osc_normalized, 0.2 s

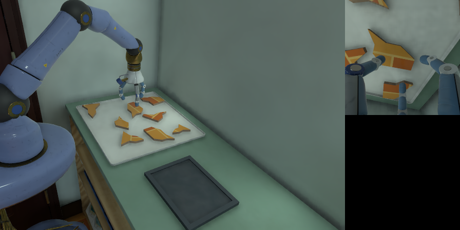R 561 226 49, 0 0 -100, 17 99 0, 85, tips 0 -51 147, 44 25 147, -43 25 147. Base. Camera 83 -787 616, 50 71 -50, 84 -54 8

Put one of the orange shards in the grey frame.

[-0.030, -0.140, 0.005, 0.001, -0.002, -0.007, -0.20, 0.000, 0.000, 0.000, 0.000, 0.000, 0.000, 0.000, 0.000, 0.000, 0.000, 0.000, 0.000]
